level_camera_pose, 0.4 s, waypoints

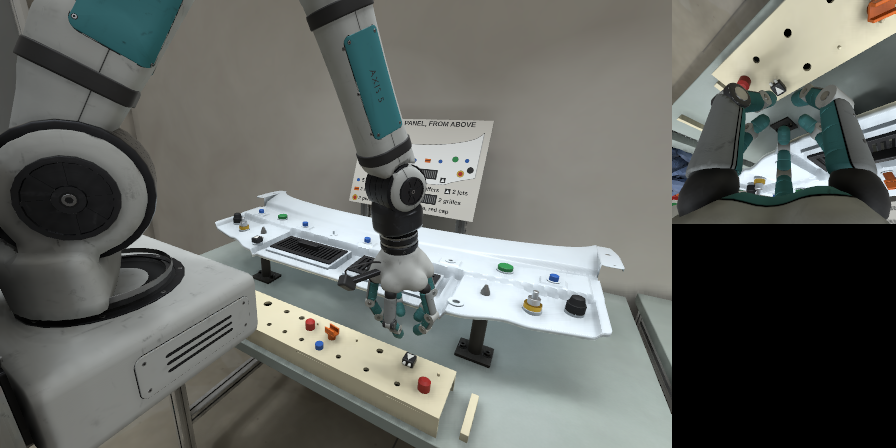R 126 349 488, 15 99 8, 52 -15 84, 40, tips 0 -28 146, 27 -9 147, 16 23 146, -17 23 147, -26 -8 146. Base. Camera 485, 0 33 95, 100 -1 0
R532587372515599508552485584040t500500500i500500500m500500500r500500500l500500500 B500500500

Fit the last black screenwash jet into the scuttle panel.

R533594370518598508552483583040m500499500l501500500
